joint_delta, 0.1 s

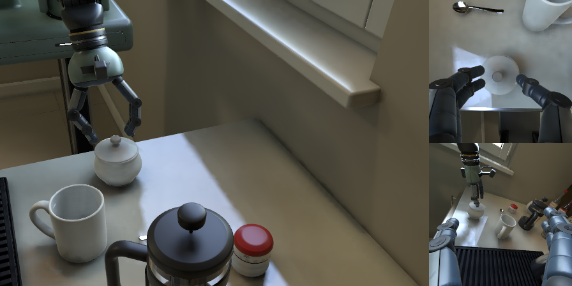R joints 23 90 108 79 -99 -28, 593 -145 227, 24 95 -18, 89 -14 43, 126, tips 0 -75 146, 12 74 147, -12 74 147. L joints -8 98 22 -7 -77 93, 573 126 107, 37 7 -93, -8 -99 -11, 48, tips 0 33 146, 12 -32 146, -12 -32 147. Torso joints 663. Camera 1218 -12 555, -71 39 -58, 43 90 7

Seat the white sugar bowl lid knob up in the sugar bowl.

L495550500500449498502t500501500i500499500m500499500
